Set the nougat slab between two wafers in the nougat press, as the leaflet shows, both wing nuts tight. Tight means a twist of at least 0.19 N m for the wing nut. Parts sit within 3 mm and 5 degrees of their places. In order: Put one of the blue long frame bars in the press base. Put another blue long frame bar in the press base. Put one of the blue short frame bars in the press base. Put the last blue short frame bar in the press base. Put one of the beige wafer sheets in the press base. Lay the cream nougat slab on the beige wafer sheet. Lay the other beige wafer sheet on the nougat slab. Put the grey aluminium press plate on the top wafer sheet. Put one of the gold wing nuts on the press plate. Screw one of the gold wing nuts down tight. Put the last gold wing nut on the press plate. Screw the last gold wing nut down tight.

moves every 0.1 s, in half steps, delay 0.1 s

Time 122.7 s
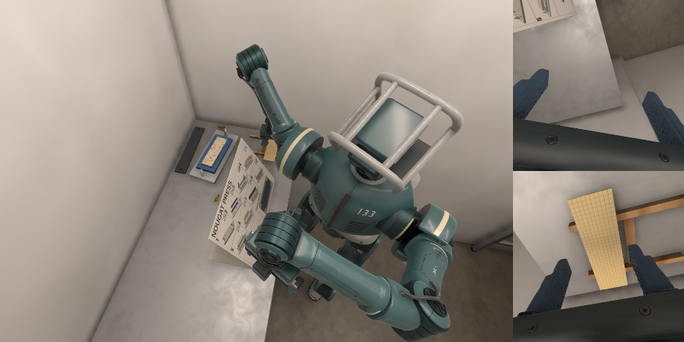C556 R519752456504598517403500523068e496627435 L509659288500600500574500433110e572637266

R503516518
R503520521
R503526524
R504530522e493532526
R503534518
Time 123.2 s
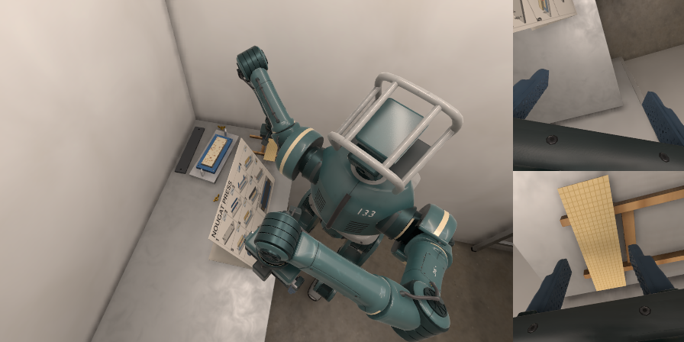C556 R520757461504599517403500522068e496633441 L509659288500600500574500433110e572637266

R501534514501500499500
R502530510
R503524505
R502518504500500500500
R500514500
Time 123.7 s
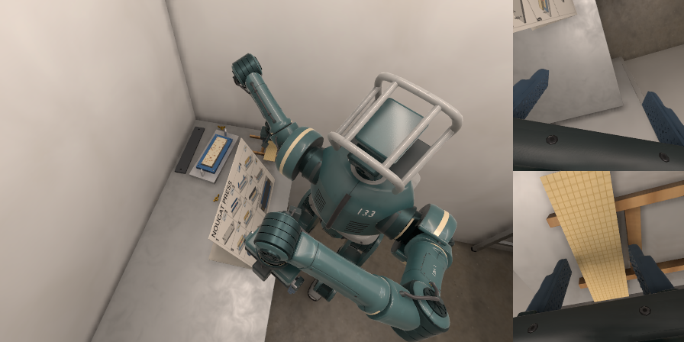C556 R520765464504598517403500522068e491642444 L509659288500600500574500433110e572637266

hold
hold
hold
R500502500500500500503
R499504501500500500497
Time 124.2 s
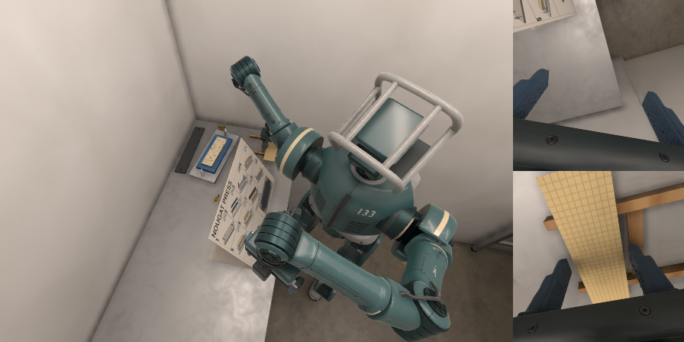C556 R520766464504598517403500522071e490643444 L509659288500600500574500433110e572637266

R499504501500500500497
R499502501500500500497
R500500500500500500497
R500500500500500500497
hold
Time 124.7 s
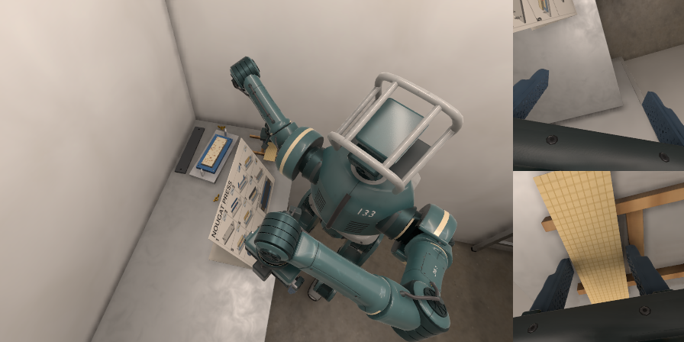C556 R520767464504598517403501522065e490644444 L509659288500600500574500433110e572637266

R500500500500500500497
hold
R500500500500500500497
hold
R500500500500500500497
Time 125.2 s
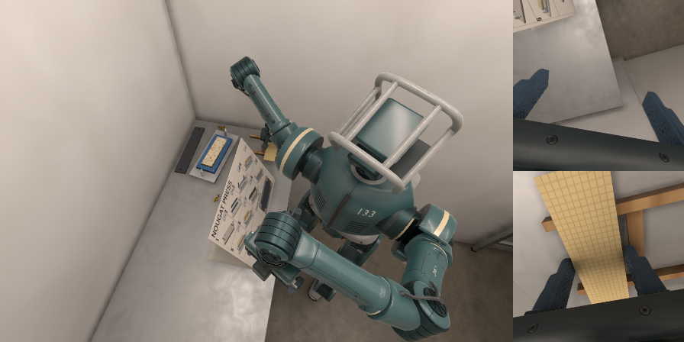C556 R520767464504598517403501522059e490644444 L509659288500600500574500433110e572637266

hold
R500500500500500500497
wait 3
R500496500
R499494501
R497490500
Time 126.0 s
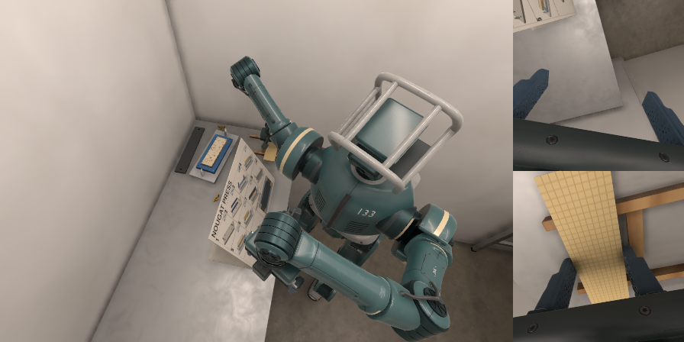C556 R520766464504598517403500522055e490643444 L509659288500600500574500433110e572637266

R497488500
R499486499
R501486499
R501488499
R501490501
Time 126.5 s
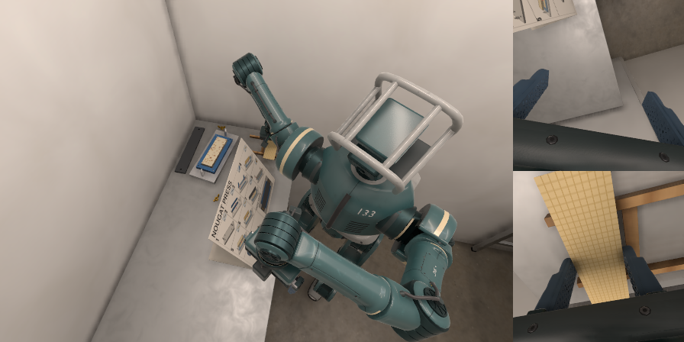C556 R520763464504598517403500522055e493639443 L509659288500600500574500433110e572637266

R501492501
R500496500
hold
hold
hold
R487492502
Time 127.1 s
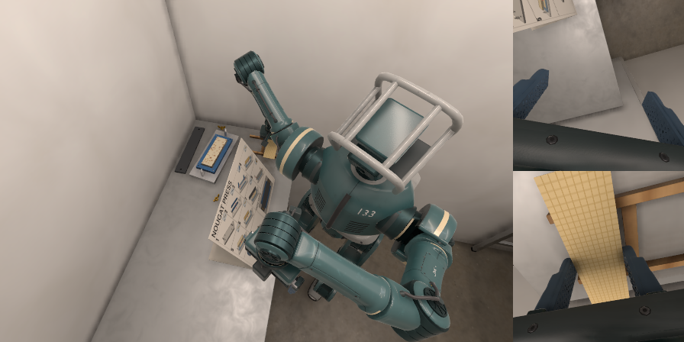C556 R520762464504598517403501522055e494637443 L509659288500600500574500433110e572637266

R472484505
R458476505500502500500
R446474503
R436472500500504500500
R430474497
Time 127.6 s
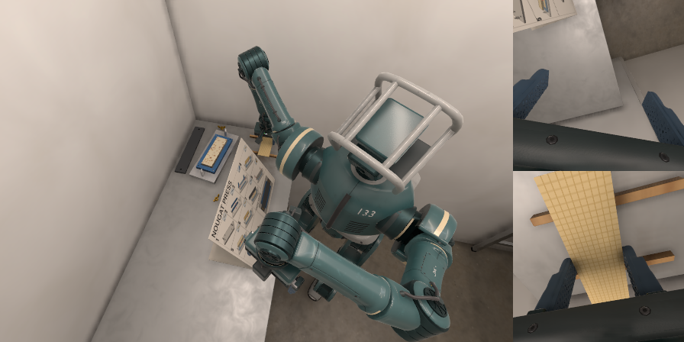C556 R508756464505598517403501524055e499629439 L509659288500600500574500433110e572637266

R426478496499504501500
R426482493499504501500
R427484486
R427484480500504500500
R426488475500504500500
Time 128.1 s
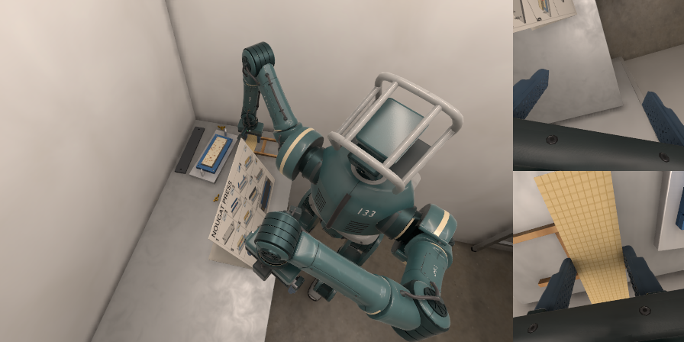C556 R491752462505599516404501526055e500625435 L509659288500600500574500433110e572637266

R426490472500504500500e467500474
R427492470500504500500
R430494470500504500500
R426498475500504503500
R422502482500504503500
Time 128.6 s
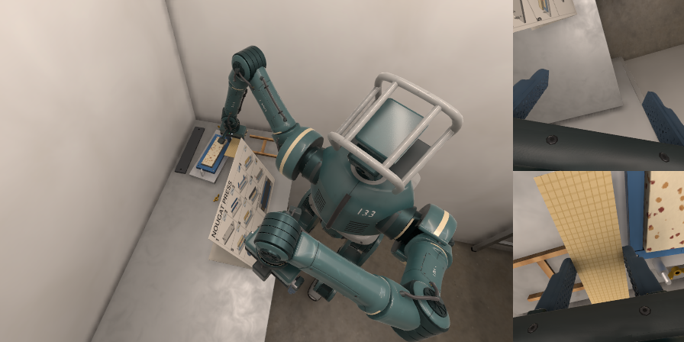C556 R473749454506598517405501530055e492626429 L509659288500600500574500433110e572637266

R423510485
R427516483500504500500
R437522487
R450522493500502500500
R463518497
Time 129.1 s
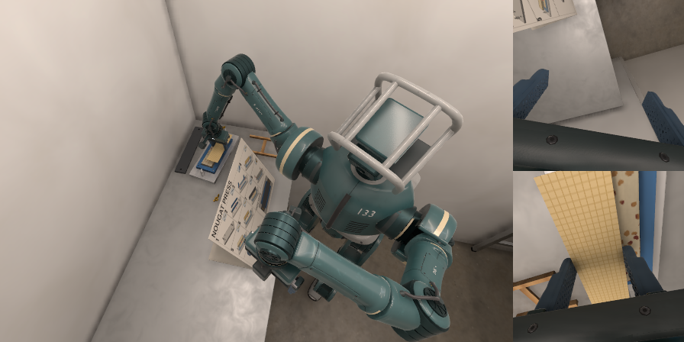C556 R454753450506598517406500533055e483633429 L509659288500600500574500433110e572637266

R474510499
R487506499
hold
hold
hold
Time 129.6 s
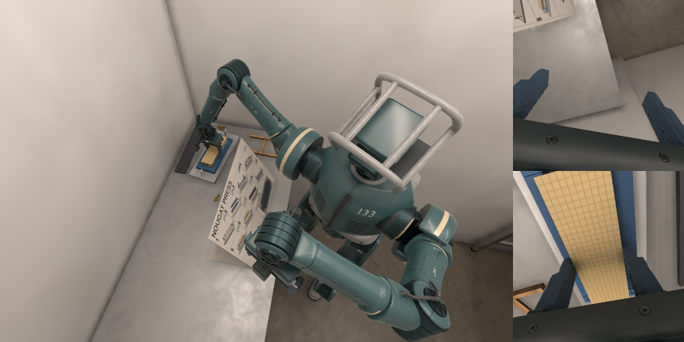C556 R450755450506598516406500534055e482636429 L509659288500600500574500433110e572637266

R500500500500502500500
R499504501
R499506501
R500508500
R500508500
